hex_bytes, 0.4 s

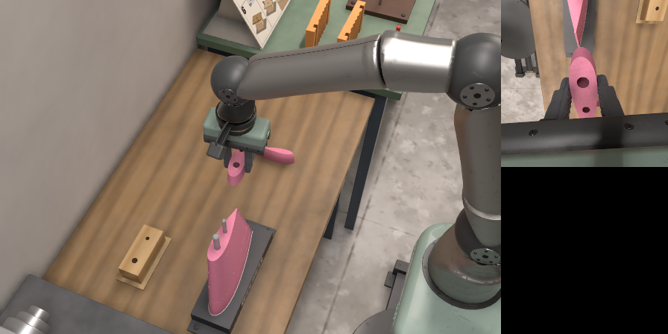R -37 899 656, -1 100 0, -96 -1 27, 30. Base. Camera 1985, -1 81 58, 100 2 0

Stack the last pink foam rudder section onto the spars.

B087E78188167F58F6D23800800800
